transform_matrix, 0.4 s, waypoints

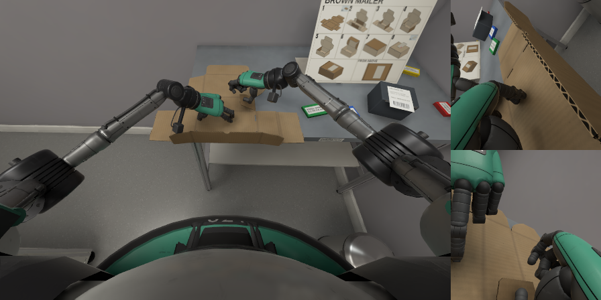R 611 -51 34, 17 32 -93, 41 84 36, 21, tips 17 21 107, 17 72 108, 6 43 74, -10 40 67, -21 39 60. L 516 40 14, 37 -4 -93, 3 100 -3, 96, tips 16 12 122, 24 -106 124, 6 -106 125, -10 -40 66, -22 -39 60. Base. Head 0 57. Camera 88 1 514, 50 0 -87, 0 -100 0
right matrix: -0.896 0.411 0.168 0.611 0.444 0.837 0.320 -0.051 -0.009 0.361 -0.933 0.034; gripper: 0.021; thumb: 0.017 0.021 0.107; index: 0.017 0.072 0.108; middle: 0.006 0.043 0.074; ring: -0.010 0.040 0.067; little: -0.021 0.039 0.060
left matrix: -0.928 0.032 0.372 0.516 0.019 0.999 -0.040 0.040 -0.373 -0.030 -0.927 0.014; gripper: 0.096; thumb: 0.016 0.012 0.122; index: 0.024 -0.106 0.124; middle: 0.006 -0.106 0.125; ring: -0.010 -0.040 0.066; little: -0.022 -0.039 0.060
base: 0.000 0.000 0.000
head: 0.001 0.999

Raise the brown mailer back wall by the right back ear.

right matrix: -0.925 0.339 0.172 0.613 0.375 0.884 0.279 -0.093 -0.057 0.323 -0.945 0.060; gripper: 0.014; thumb: 0.017 0.026 0.107; index: 0.017 0.067 0.108; middle: 0.006 0.043 0.073
left matrix: -0.933 0.027 0.359 0.513 0.031 0.999 0.007 0.042 -0.359 0.017 -0.933 -0.003; gripper: 0.088; thumb: 0.019 0.008 0.123; index: 0.029 -0.090 0.128; middle: 0.006 -0.107 0.125; little: -0.021 -0.039 0.060
